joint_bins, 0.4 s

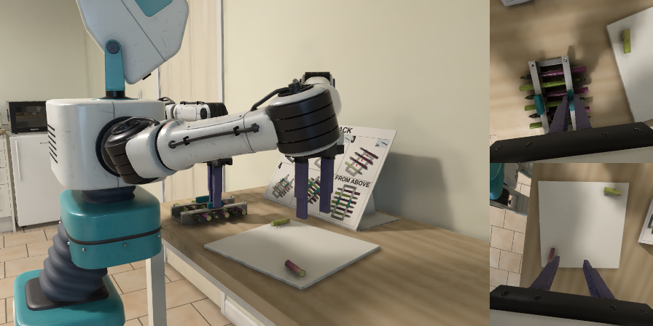R joints 114 61 -98 111 -75 98 -46, 407 -285 123, 0 0 -100, 99 12 0, 59. L joints 96 35 -88 119 97 -92 -94, 361 103 53, 0 0 -100, 1 -100 0, 13. Torso joints 306. Base. Camera -143 -948 376, 49 85 -18, 87 -50 0

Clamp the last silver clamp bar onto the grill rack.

128 128 128 128 128 128 128 117 126 128 127 129 126 129 128 1 128 128 128 128
